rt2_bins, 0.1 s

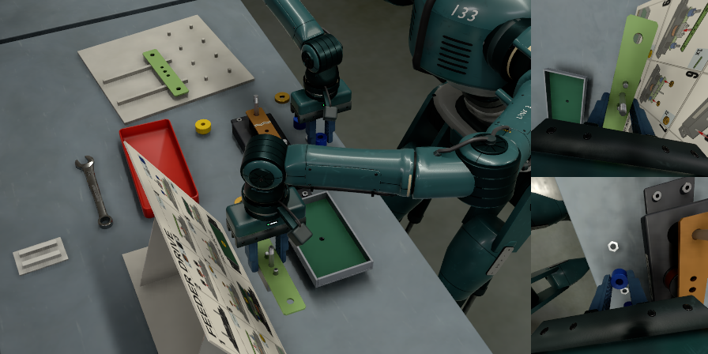R 300 -100 46, -1 0 -100, 100 -8 -1, 27. L 579 222 157, 0 -1 -100, 100 -8 0, 36. Base. Camera 933 973 1128, -31 -65 -69, -90 44 -2

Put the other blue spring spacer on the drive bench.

0 128 128 123 128 128 128 254 128 128 128 128 128 128 195 128 128 128
